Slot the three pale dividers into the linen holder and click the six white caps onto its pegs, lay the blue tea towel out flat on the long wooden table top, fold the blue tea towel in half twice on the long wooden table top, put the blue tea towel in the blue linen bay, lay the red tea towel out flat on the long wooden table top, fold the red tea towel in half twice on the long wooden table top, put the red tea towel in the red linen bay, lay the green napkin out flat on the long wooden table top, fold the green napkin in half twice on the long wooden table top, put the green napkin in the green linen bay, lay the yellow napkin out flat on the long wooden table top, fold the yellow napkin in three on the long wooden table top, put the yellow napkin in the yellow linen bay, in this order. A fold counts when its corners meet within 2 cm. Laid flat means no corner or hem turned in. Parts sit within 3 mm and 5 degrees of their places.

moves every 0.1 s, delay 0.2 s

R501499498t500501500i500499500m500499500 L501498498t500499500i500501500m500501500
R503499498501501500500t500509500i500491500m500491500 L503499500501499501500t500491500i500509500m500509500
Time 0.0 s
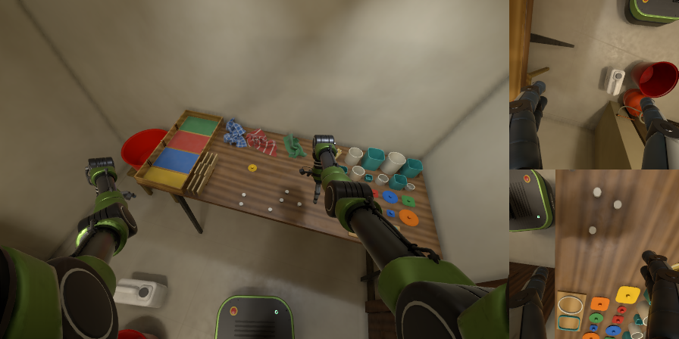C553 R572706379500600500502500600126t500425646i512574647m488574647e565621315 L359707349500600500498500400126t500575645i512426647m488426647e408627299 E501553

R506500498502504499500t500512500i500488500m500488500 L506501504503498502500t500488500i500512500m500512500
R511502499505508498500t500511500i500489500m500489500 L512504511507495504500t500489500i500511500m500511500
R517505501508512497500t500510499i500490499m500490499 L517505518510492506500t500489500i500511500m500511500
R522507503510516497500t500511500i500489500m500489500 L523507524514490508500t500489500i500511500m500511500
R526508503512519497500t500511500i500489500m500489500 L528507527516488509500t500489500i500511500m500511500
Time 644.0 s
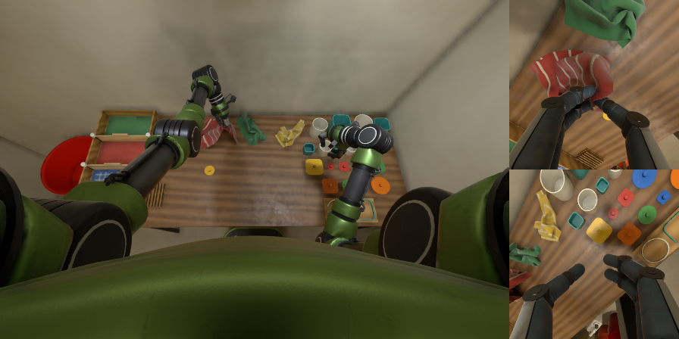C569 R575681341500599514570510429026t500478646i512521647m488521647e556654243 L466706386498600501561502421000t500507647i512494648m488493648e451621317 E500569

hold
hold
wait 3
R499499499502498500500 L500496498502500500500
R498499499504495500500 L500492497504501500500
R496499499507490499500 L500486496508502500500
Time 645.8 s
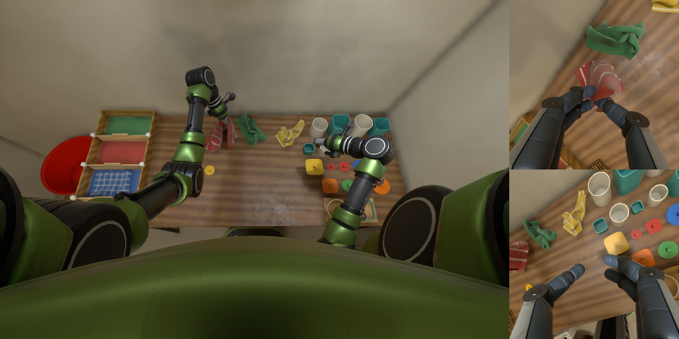C569 R570681341491592539593522469026t500478646i512521647m488521647e554653239 L467690384499594533556528422000t500507647i512494648m488493648e451641294 E500569

R488505497516480498500 L504467491518505501500
R486509496518481498500 L506463488519506502500
R484511495520482498500 L507460485521507502500
R484513495521483498500 L508458483521507502500
R482514494521483498500 L508458483522507502500
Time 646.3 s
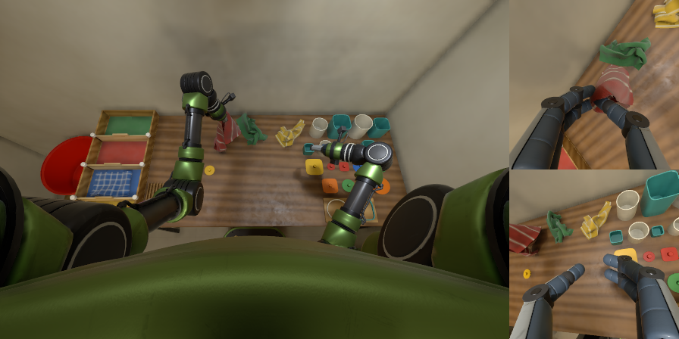C569 R566682341480582553597523502026t500478646i512521647m488521647e552653237 L468678382501584554551546428000t500507646i512494648m488493648e450647282 E500569

R482515495521483498500 L509458483521507502500
R481516495521483498500 L509459484521508502500
R479516494521484498500 L511461482521508503500
R476515492521484499500 L513464479520507504500
R472515489521485501500 L517469474519507505500
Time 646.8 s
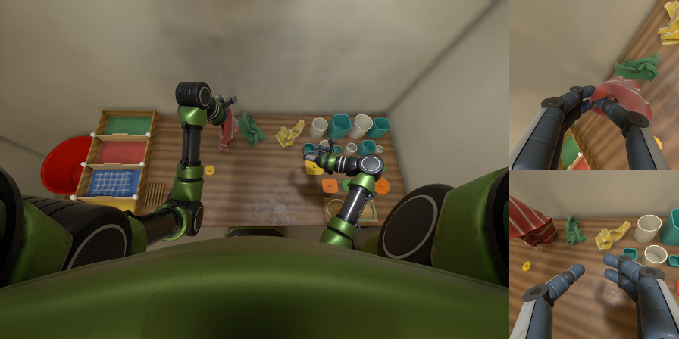C569 R559687340468566568594516530026t500478646i512521647m488521647e550653234 L471662377505566575543566439000t500507646i512494648m488493648e450651269 E500569

R469515487521485503500 L519473469517507506500
R467514487520485504500 L522477466515507507500
R468513488519486504500 L522480465514506508500
R474510490516489504500 L519485470511505507500
R480508492512491503500 L514489477508504505500
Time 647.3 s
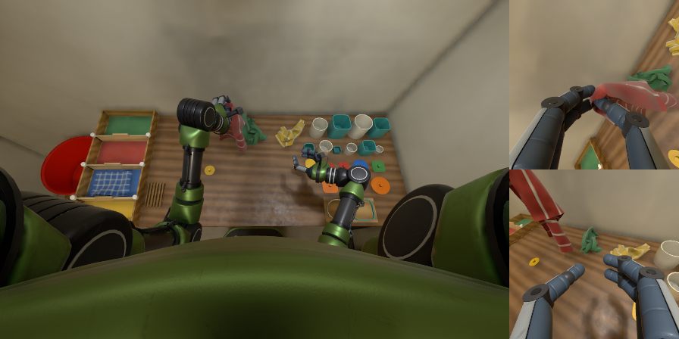C569 R548693337452545576586505551026t500478646i512521647m488521647e548652231 L478649368509546588533582453000t500506646i512493648m488493648e449654255 E500569

R488505495508495502500 L508493486505502503500
R494502497504497501500
hold
hold
hold
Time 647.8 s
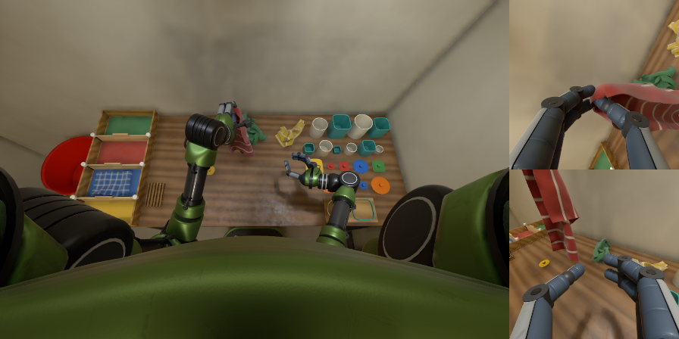C568 R542699341443530576580499560026t500478646i512521647m488521647e549655237 L484648367511537592525589461000t500506646i512493648m488493648e447657254 E500569

hold
hold
hold
hold
hold
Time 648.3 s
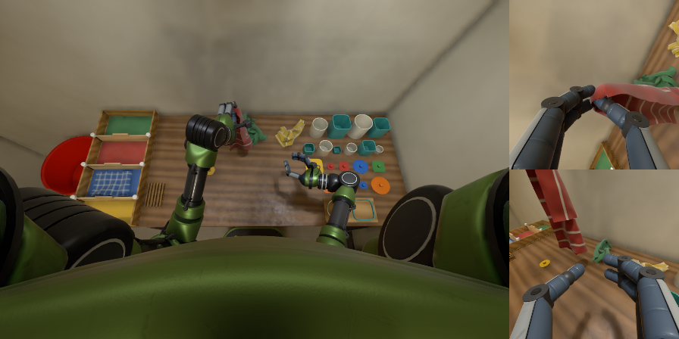C569 R541696335442530575579499561026t500478646i512521647m488521647e549652231 L483645360511537592525589461000t500506646i512493648m488493648e447654247 E500569

hold
hold
hold
hold
hold
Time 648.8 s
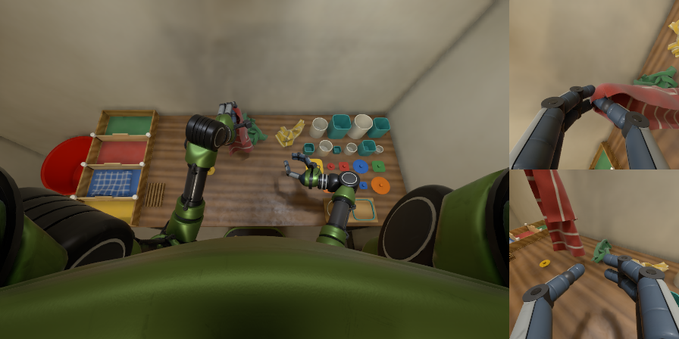C569 R541696335442530575579499561026t500478646i512521647m488521647e549652231 L483645360511537592525589461000t500506646i512493648m488493648e447654247 E500569

hold
hold
hold
hold
hold
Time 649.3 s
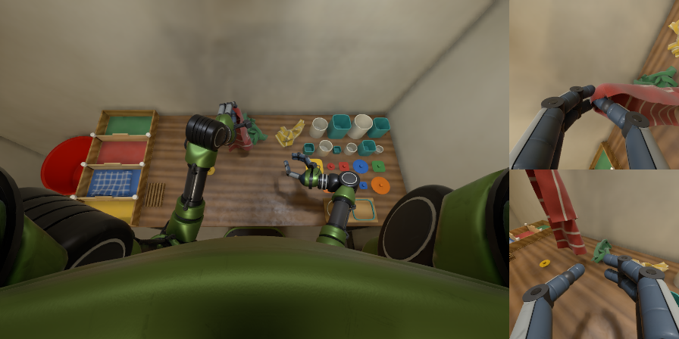C569 R541696335442530575579499561026t500478646i512521647m488521647e549652231 L483645360511537592525589461000t500506646i512493648m488493648e447654247 E500569

hold
hold
hold
hold
hold
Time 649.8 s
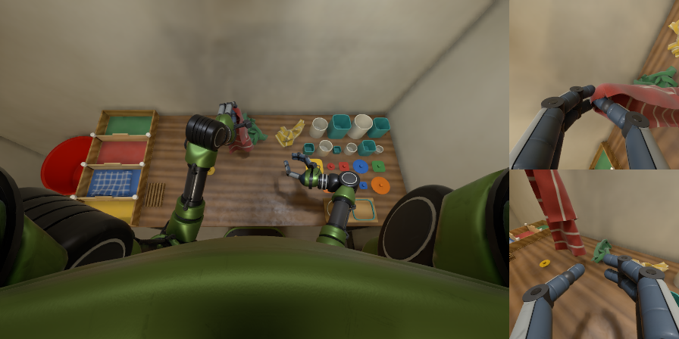C569 R541696335442530575579499561026t500478646i512521647m488521647e549652231 L483645360511537592525589461000t500506646i512493648m488493648e447654247 E500569

hold
hold
hold
hold
hold
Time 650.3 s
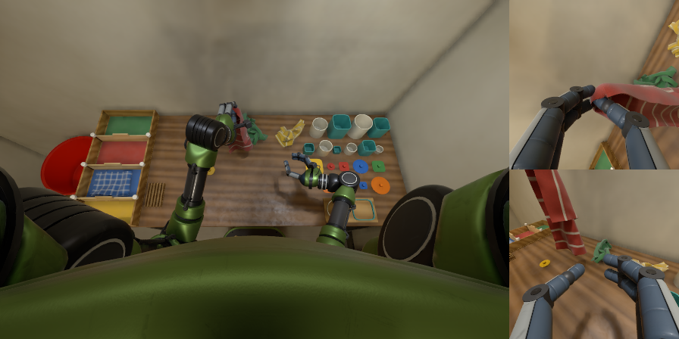C569 R541696335442530575579499561026t500478646i512521647m488521647e549652231 L483645360511537592525589461000t500506646i512493648m488493648e447654247 E500569

hold
hold
hold
hold
hold
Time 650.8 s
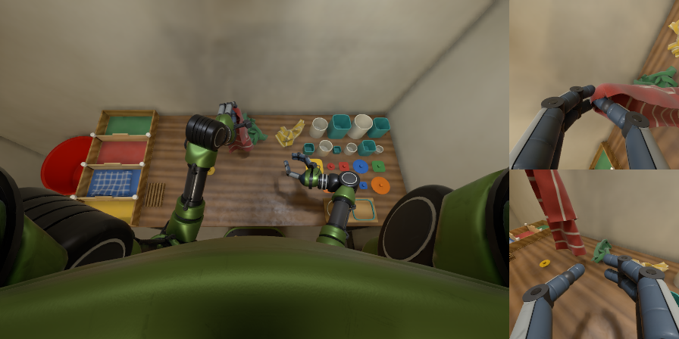C569 R541696335442530575579499561026t500478646i512521647m488521647e549652231 L483645360511537592525589461000t500506646i512493648m488493648e447654247 E500569

hold
hold
hold
hold
hold
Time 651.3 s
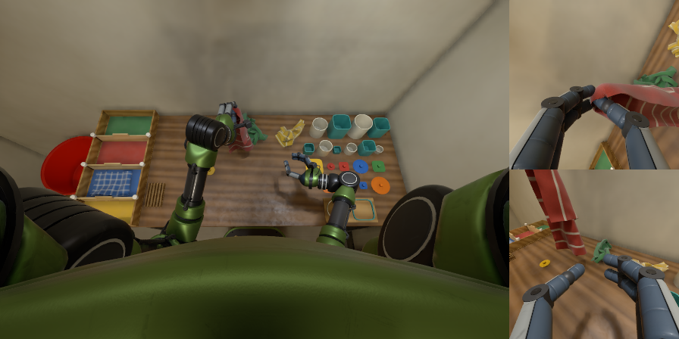C569 R541696335442530575579499561026t500478646i512521647m488521647e549652231 L483645360511537592525589461000t500506646i512493648m488493648e447654247 E500569

hold
hold
hold
hold
hold
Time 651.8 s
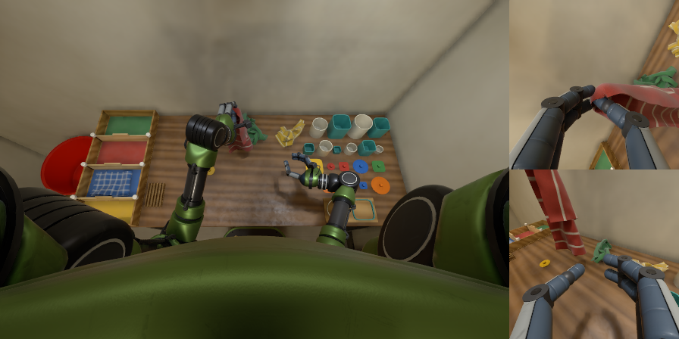C569 R541696335442530575579499561026t500478646i512521647m488521647e549652231 L483645360511537592525589461000t500506646i512493648m488493648e447654247 E500569

hold
R493498499501502500500t500496500i500504500m500504500
R486496498502504499500t500492500i500508500m500508500
R473494497503507498500m500507500
R463492496505509498500t500495500
R453491495506512498500
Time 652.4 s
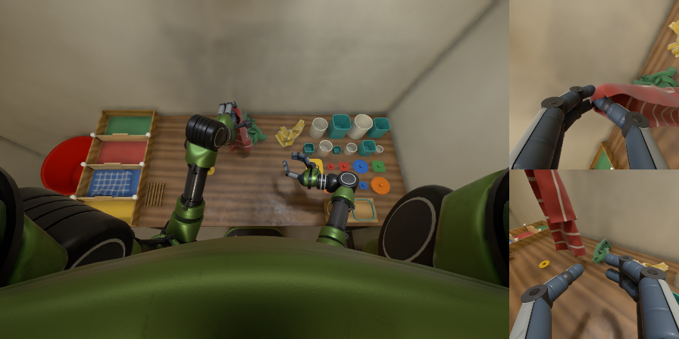C569 R539696335443530576580499560032t500475646i512524647m488524647e549652229 L483645360511537592525589461000t500506646i512493648m488493648e447654246 E500569

R449489495507513497500
R446488496508515497500
R446487498508515496500
R447488502507516495500
R449489507507517494500
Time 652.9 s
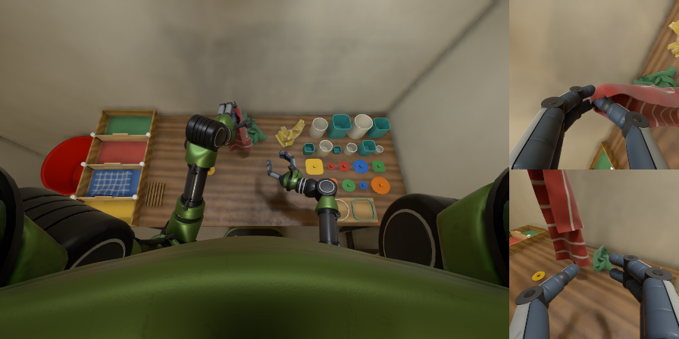C568 R524695341457526586588492547042t500470646i512529647m488529647e555651221 L485648367511537592525589461000t500506646i512493648m488493648e448657254 E500569

R455490510506516494500
R461491511505514494500
R467492511504512495500
R471492511504510496500
R475491511504508497500
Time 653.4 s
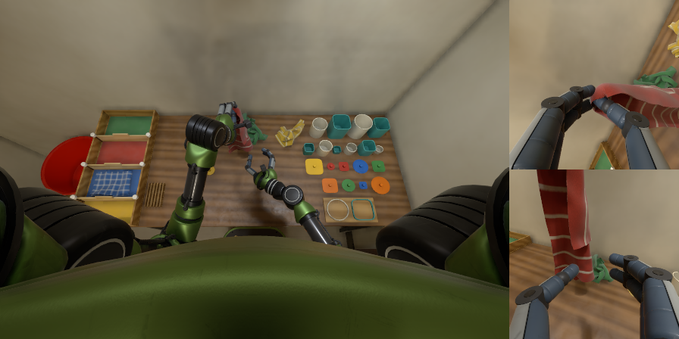C568 R505692344478522595595481526042t500470646i512529647m488529647e574650224 L484648367511537592525589461000t500506646i512493648m488493648e447657254 E500569

R478492512504507497500
R481494512503506498500
R485496515
R490499516502503499500
R495501514
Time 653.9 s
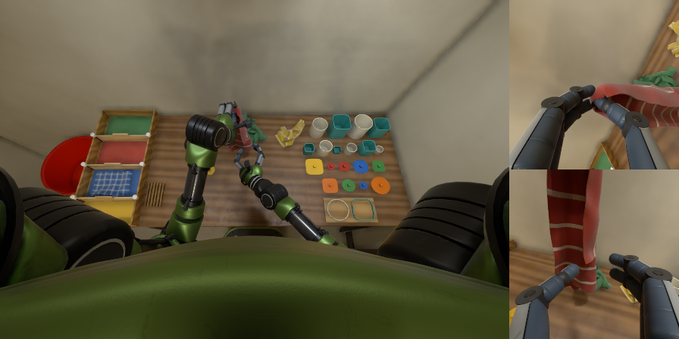C568 R496689349491518598596475514042t500470646i512529647m488529647e574653235 L485648367511537592525589461000t500506646i512493648m488493648e447657253 E500569

R497501511
R499500506
hold
hold
hold
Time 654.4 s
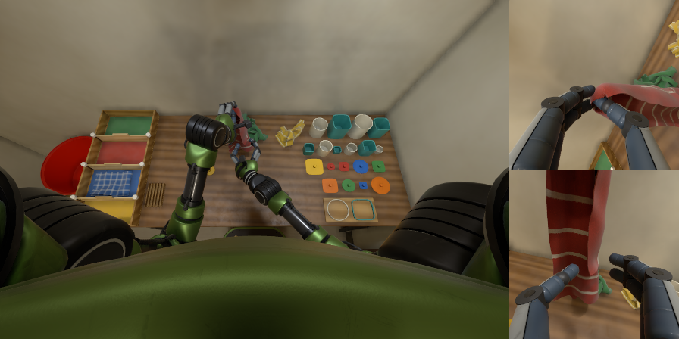C569 R493687348493516598596474511042t500470646i512529647m488529647e570652233 L483645360511537592525589461000t500506646i512493648m488493648e447654246 E500569

hold
hold
hold
R500500501
R500500503
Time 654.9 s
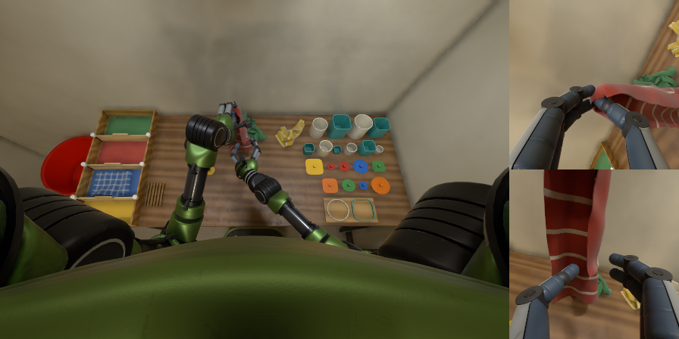C569 R493687348493516598596474511042t500470646i512529647m488529647e570652233 L483645360511537592525589461000t500506646i512493648m488493648e447654247 E500569

R500501507
R500502511
R499502514
R499502515
R499501513
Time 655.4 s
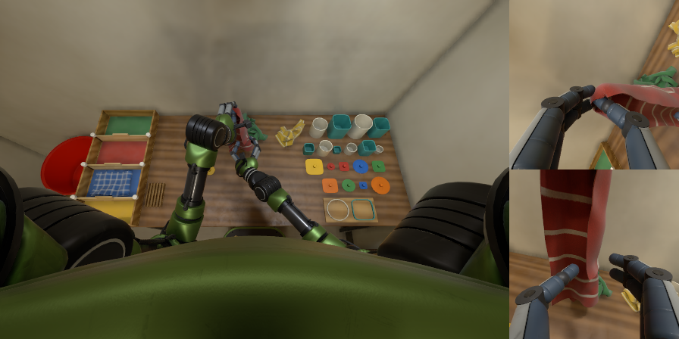C568 R494690358493516598596474511042t500470646i512529647m488529647e569655241 L485648367511537592525589461000t500506646i512493648m488493648e447657253 E500569

R499501509
R499501505
hold
hold
hold
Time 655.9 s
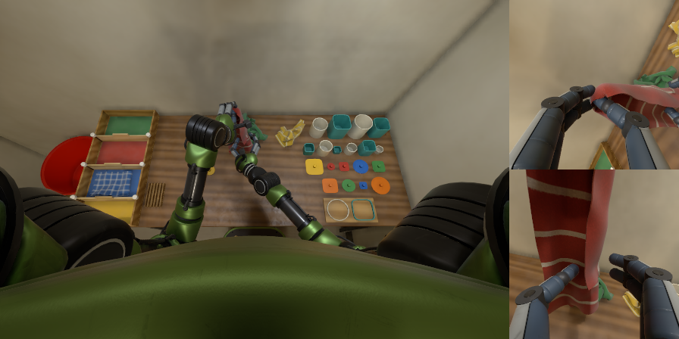C569 R492688355493516598596474511042t500470646i512529647m488529647e565653237 L483645360511537592525589461000t500506646i512493648m488493648e447654246 E500569

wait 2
Rt500505500i500495500m500495500
hold
Rt500505500i500495500m500495500
Rt500505500i500495500m500495500
Rt500505500i500495500m500495500
Rt500505500i500495500m500495500
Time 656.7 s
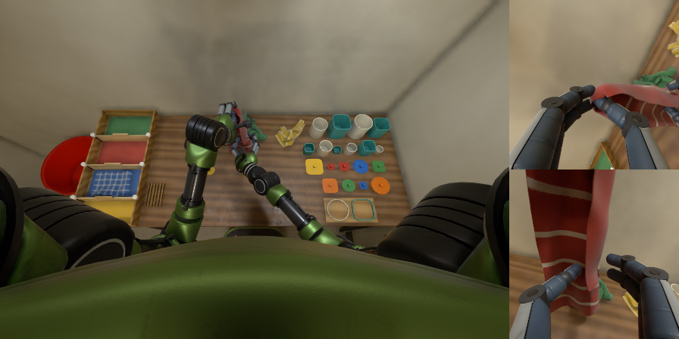C569 R492688356493516598596474511033t500475646i512525647m488525647e565653237 L483645360511537592525589461000t500506646i512493648m488493648e447654246 E500569

Rt500505500i500495500m500495500
Rt500505500i500495500m500495500
Rt500505500i500495500m500495500
Rt500505500i500495500m500495500
Rt500505500i500495500m500495500
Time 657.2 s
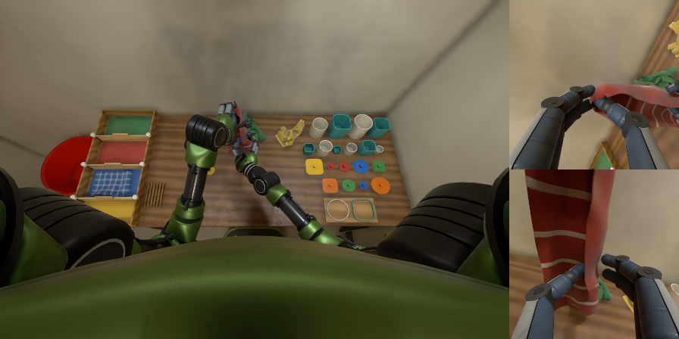C569 R492688356493516598596474511018t500482646i512518647m488518647e565653237 L483645360511537592525589461000t500506646i512493648m488493648e447654246 E500569

Rt500505500i500495500m500495500
Rt500505500i500495500m500495500
Rt500505500i500495500m500495500
Rt500505500i500495500m500495500
Rt500505500i500494500m500495500
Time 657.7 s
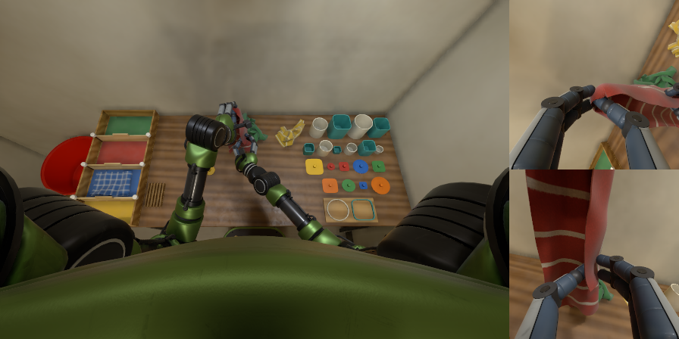C569 R492688356493516598596474511004t500489646i512511647m488511647e565653237 L483645360511537592525589461000t500506646i512493648m488493648e447654246 E500569

Rt500505500i500494500m500494500
Rt500506499i500494499m500494499
Rt500504499i500497499m500497499
Rt500508496i500493497m500494497
Rt500509496i500492497m500493497
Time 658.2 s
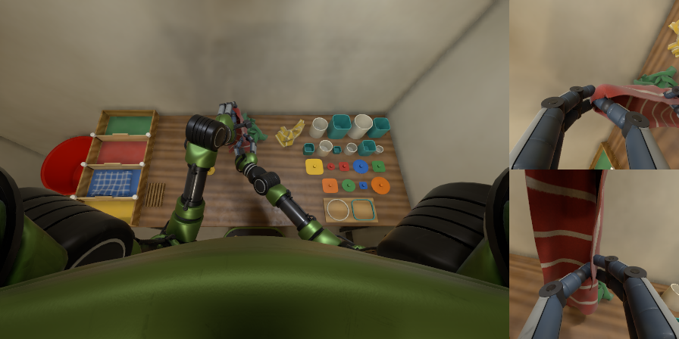C569 R492688356493516598596474511000t500494646i512506648m488506648e565653237 L483645360511537592525589461000t500506646i512493648m488493648e447654246 E500569

hold
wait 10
R503498499499499498500 L500499499500501501500
R507497500499498495500 L499499499500501502500
R513494501499496490500 L499498500500502504500
R519491502498494486500 L498497501500503505500
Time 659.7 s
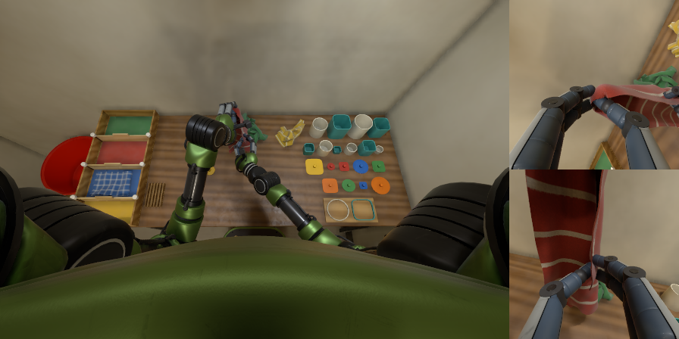C569 R493688356493517598596473512000t500494646i512505648m488506648e565653237 L483645360511537592524589461000t500506646i512493648m488493648e447654246 E500569

R523488502498493483500 L497497501499504506500
R527486502497492480500 L496497501499504507500
R529483503498492479500 L496498502499504508500
R530481503498492478500 L496499502499504508500
R530480503497492478500 L495501502499504508500
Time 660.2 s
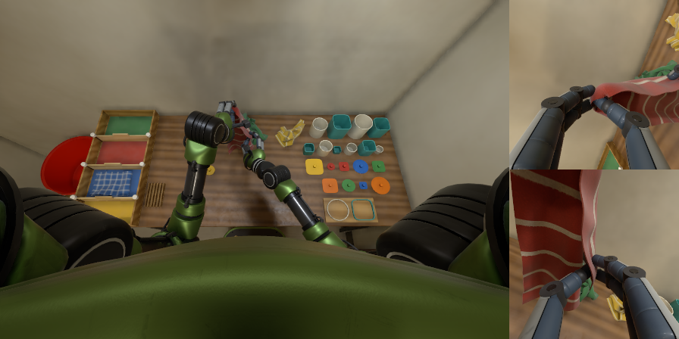C569 R500684357488521597587455521000t500494646i512505648m488506648e566653233 L482644361512539591516590460000t500506646i512493648m488493648e448654248 E500569

R529479503497492478500 L495502501498504508500
R528478503497492479500 L495504501498504508500
R528476504497492479500 L496505501499505508500
R527475504497492478500 L497506501499505508500
R526474505497492478500 L498507501499505508500
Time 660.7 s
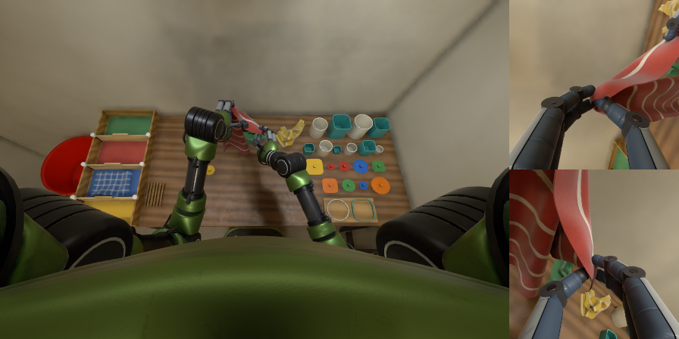C569 R511677358484529594568433532000t500494646i512505648m488506648e564652231 L481645362513542590504590457000t500507646i512493648m488493648e449654251 E500569

R525473505498492478500 L500508501499504508500
R524472505498492478500 L502509501499504508500
R522472504498492478500 L503509501499504508500
R520471504497492478500 L504508501499504508500
R518472503497492478500 L506508500499504508500
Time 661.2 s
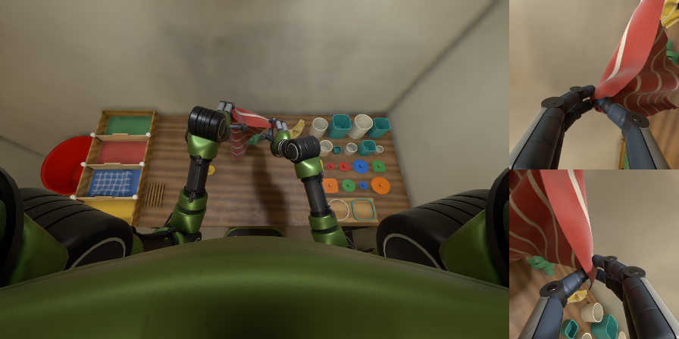C569 R521667360483536592542418540000t500494646i512505648m488506648e561653235 L480648362514545588492590456000t500507646i512493648m488493648e449654252 E500569

R517473503497492479500 L507507500499504508500
R516475504497492479500 L508507500499505508500
R514477504497493481500 L508506500499504507500
R511481504498494484500 L507505500499504506500
R507486502498496488500 L506503500
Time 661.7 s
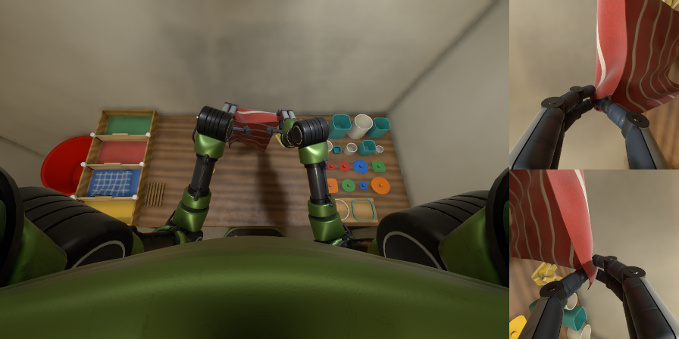C569 R528657362484545588512412547000t500494646i512505648m488506648e558654245 L483652363514547587480587456000t500507646i512493648m488493648e450654253 E500569

R504492501
hold
L500500499500500501500
R500498499500500499500
hold
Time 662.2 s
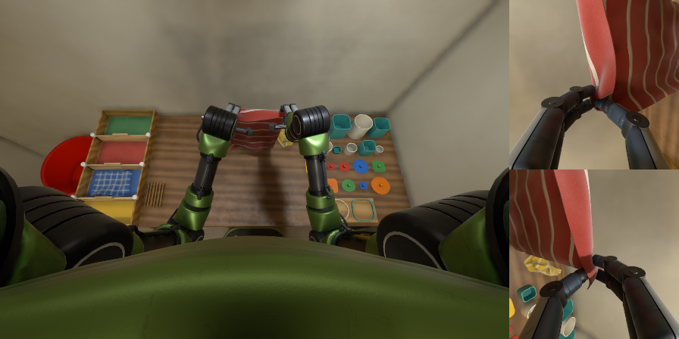C569 R530653363486548586499413549000t500494646i512505648m488506648e556654251 L485653363515549586475586456000t500507646i512493648m488493648e450654254 E500569

R500499499
hold
hold
hold
hold
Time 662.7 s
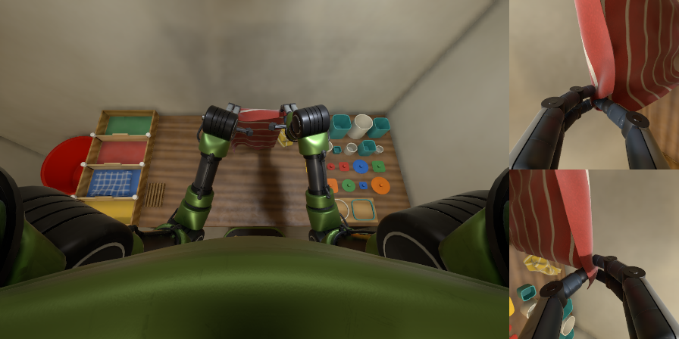C569 R530653363486549586498413549000t500494646i512505648m488506648e556654252 L485653363514549586474586456000t500507646i512493648m488493648e450654254 E500569

hold
hold
hold
hold
hold
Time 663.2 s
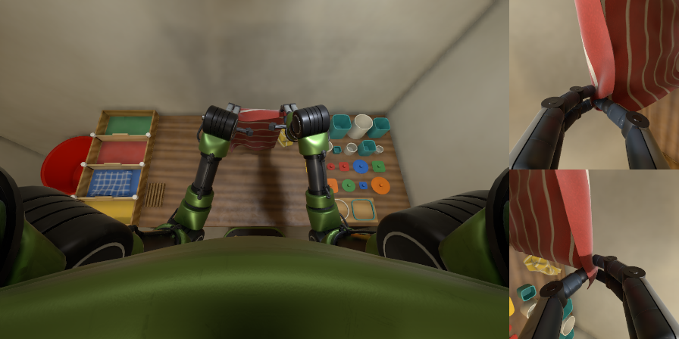C569 R530653363486549586498413549000t500494646i512505648m488506648e556654252 L485653363514549586474586456000t500507646i512493648m488493648e450654254 E500569

hold
hold
hold
hold
hold
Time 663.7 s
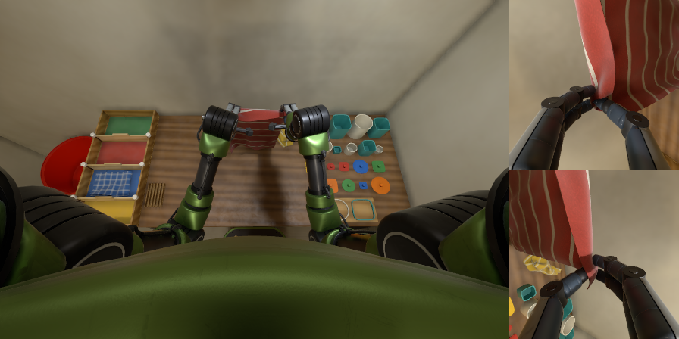C569 R530653363486549586498413549000t500494646i512505648m488506648e556654252 L485653363514549586474586456000t500507646i512493648m488493648e450654254 E500569

hold
hold
hold
hold
hold
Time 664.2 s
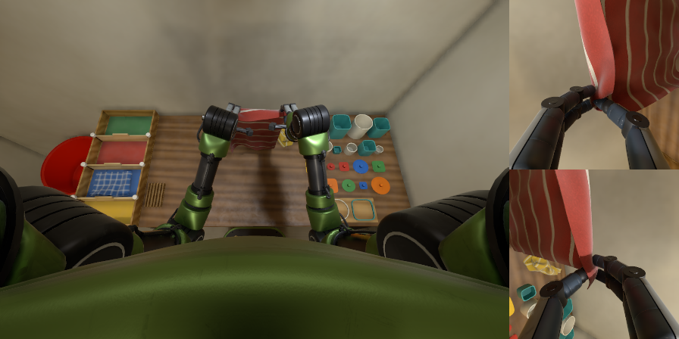C569 R530653363486549586498413549000t500494646i512505648m488506648e556654252 L485653363514549586474586456000t500507646i512493648m488493648e450654254 E500569

hold
hold
hold
hold
hold
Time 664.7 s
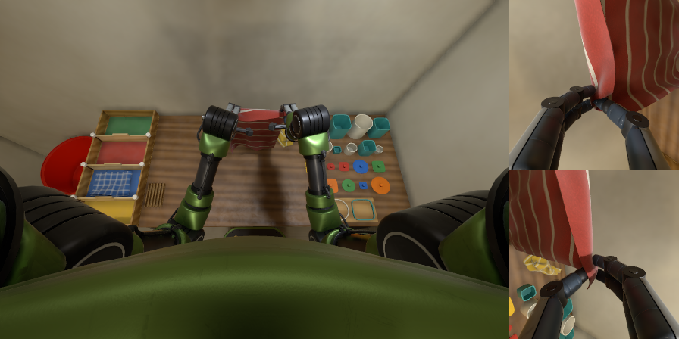C569 R530653363486549586498413549000t500494646i512505648m488506648e556654252 L485653363514549586474586456000t500507646i512493648m488493648e450654254 E500569

hold
hold
hold
hold
hold
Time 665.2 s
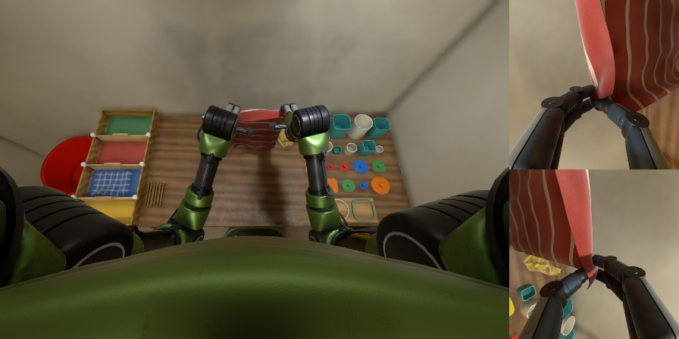C569 R530653363486549586498413549000t500494646i512505648m488506648e556654252 L485653363514549586474586456000t500507646i512493648m488493648e450654254 E500569

hold
R500502501 L501503501499500500500
R501506504499499500500 L502508505
R503512510498499500500 L503516510497501500500
R506517515497499500500 L504524515496501500500
R507522518495500500500 L505531517495501500500
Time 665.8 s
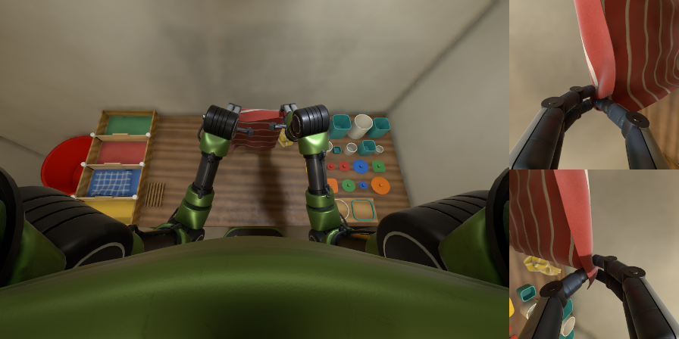C569 R531654364486549586498413549000t500494646i512505648m488506648e556654252 L485654364514549586474585455000t500507646i512493648m488493648e451653255 E500569

R507526517494500500500 L504536516495500500500
R506530510494500500500 L504538509494500500500
R505533501493499500500 L503538501493500500500
R503534489492499500500 L502536490492501500500
R501534480491499499500 L500534481491501500500
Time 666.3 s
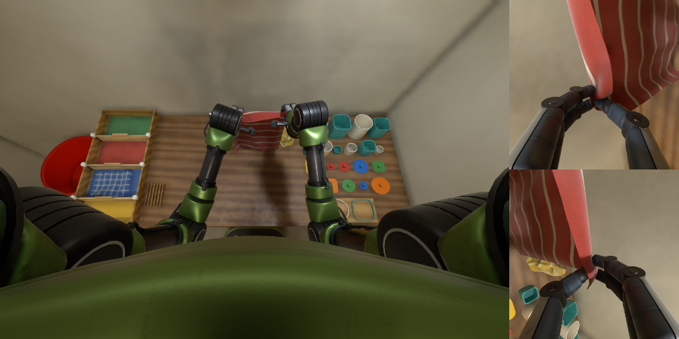C569 R533663370485555582498416555000t500494646i512505648m488506648e555653256 L487667370515555582474582449000t500507646i512494648m488493648e452653258 E500569

R499531472491499499500 L500531473491501500500
R499529467490499499500 L500529469490501500500
R499528464490500500500 L499529467490501501500
R500527464490500500500 L499528466490502501500
R500527464491500500500 L499527465491503502500
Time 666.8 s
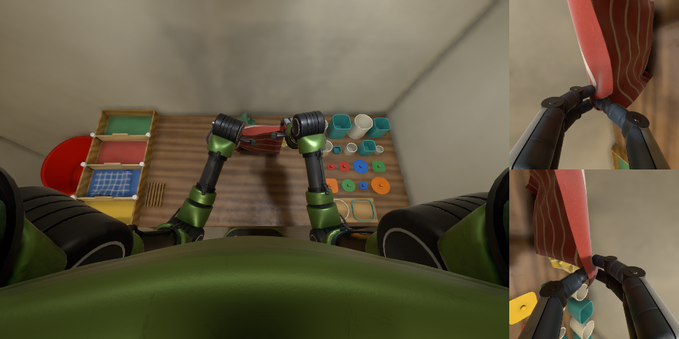C569 R533676362485564575496424564000t500494646i512505648m488506648e556654251 L487680362515565575473576440000t500507647i512494648m488493648e450653255 E500569

R500527465491499500500 L500526465491503502500
R500528464491499500500 L499526465492503502500
R500528464491499500500 L499526466492503502500
R500528464491499500500 L499527465492503502500
R501529464491499500500 L499527466492504503500
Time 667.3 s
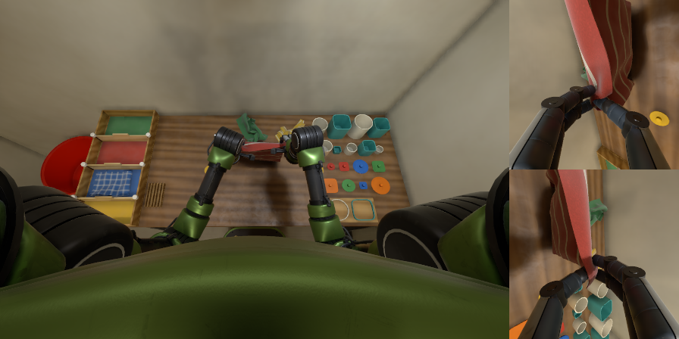C569 R533687348485573567496432573000t500495646i512505648m488506648e558654243 L487691349516573566469567433000t500507647i512494648m488493648e447654248 E500569

R501529464492499500500 L500528466492504503500
R500530465492499500500 L500528467492504502500
R500531465492499500500 L500528467492504502500
R500531465492499500500 L500529467492504502500
R500532465491499500500 L500529468492504502500
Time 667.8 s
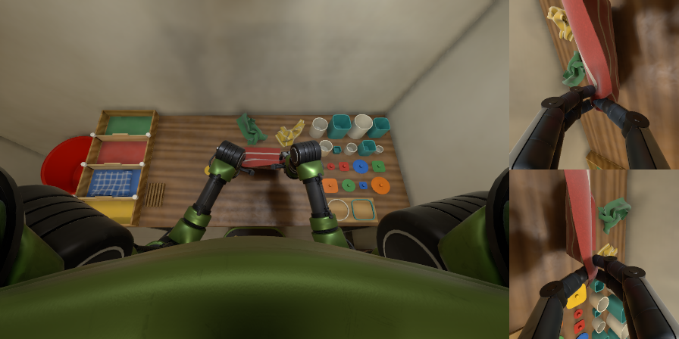C569 R533699335484580558495441580000t500495646i512505648m488506648e560653234 L487702336517580557464559428000t500507647i512494648m488493648e444654241 E500569

R500532466492499500500 L500530468493504502500
R500532467492499500500 L499529468493504502500
R500532467492500500500 L499529467493504502500
R500531467491500499500 L500529467492505502500
R500531467491499499500 L500529468492505502500
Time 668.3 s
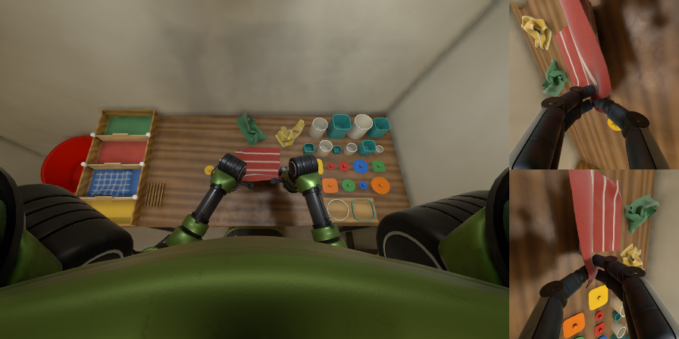C568 R534714328483586549495450586000t500495646i512505648m488506648e563654233 L488717331517586548458550424000t500507647i512494648m488493648e441656244 E500569

R500531467491499500500 L500529469492505502500
R500531467491499500500 L500530469492505502500
R500531468491499500500 L501530469492505502500
R500531468491499500500 L501530470492505502500
R500530469492499500500 L500529471492505502500
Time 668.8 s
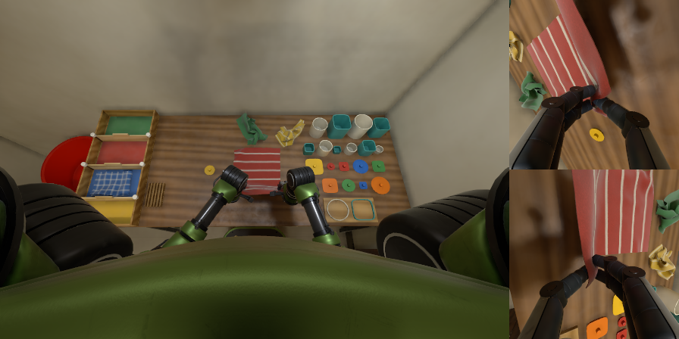C568 R534727316484591538494460592000t500495646i512505648m488506648e565653229 L488728319517591538452541423000t500507647i512494648m488493648e439655241 E500569

R499529470492499500500 L499528473492505501500
R499524476493500500500 L499522478494504501500
R499517482495500500500 L499516483495503501500
R500510489 L500509489
L500505494
